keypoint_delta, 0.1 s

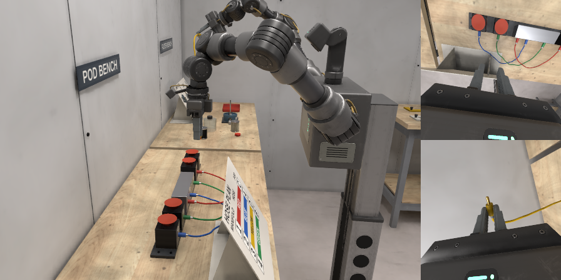R -50 84 1821, -80 53 28, 48 85 -22, 13. L -38 357 1088, 0 100 0, 16 0 99, 28. Base. Camera 733, 0 33 94, 100 0 0

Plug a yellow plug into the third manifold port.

R501500502505511496493488501 L500500501
